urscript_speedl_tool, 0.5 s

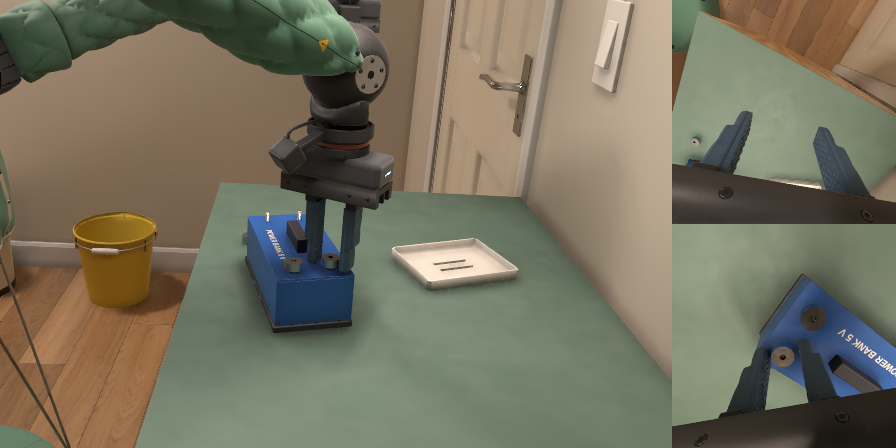R 17 332 728, -1 100 0, -91 -1 42, 29. L 17 213 1151, -1 100 0, 96 0 28, 60. Camera 416, 3 38 93, 100 -7 0

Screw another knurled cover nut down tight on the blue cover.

speedl(in_tool([0.000, -0.002, 0.000, 0.01, 0.01, -1.88]), a=5) # right
rq_move(188) # right
speedl(in_tool([0.000, 0.000, 0.000, 0.00, 0.00, 0.00]), a=5) # left
rq_move(116) # left
